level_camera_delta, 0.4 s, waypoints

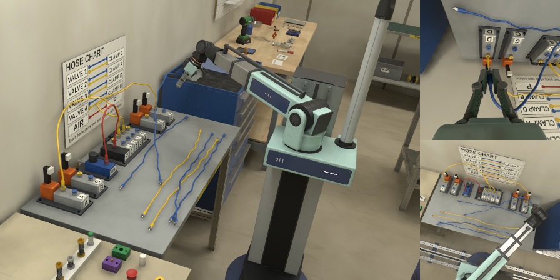R -57 792 2093, -47 88 8, -18 0 -98, 11. Base. Camera 1020, 6 46 88, 99 -12 0

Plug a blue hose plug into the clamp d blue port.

R461595507504515515489 B500500500
